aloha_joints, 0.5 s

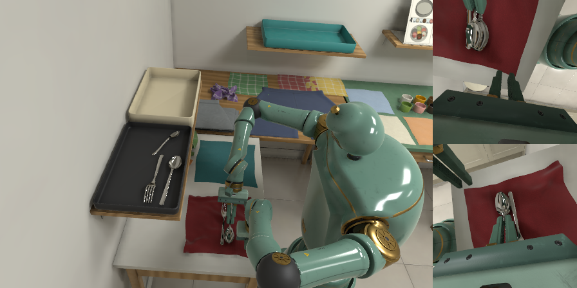R joints 98 33 -106 113 -107 45 -21, 443 4 46, 2 59 -81, 100 -4 0, 5. L joints 122 28 -123 129 110 -72 26, 374 114 60, 0 0 -100, -100 0 0, 14. Torso joints 246. Base. Camera 519 647 1028, 0 -74 -68, -100 -5 5
[2.123, 0.497, -2.142, 2.250, 1.913, -1.259, 0.450, 0.13, 1.709, 0.571, -1.852, 1.965, -1.862, 0.790, -0.368, 0.05, 0.246, 0.000, 0.000, 0.000]

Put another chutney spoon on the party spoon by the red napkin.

[2.123, 0.497, -2.142, 2.250, 1.913, -1.259, 0.450, 0.13, 1.696, 0.570, -1.858, 1.956, -1.850, 0.783, -0.402, 0.05, 0.246, 0.000, 0.000, 0.000]
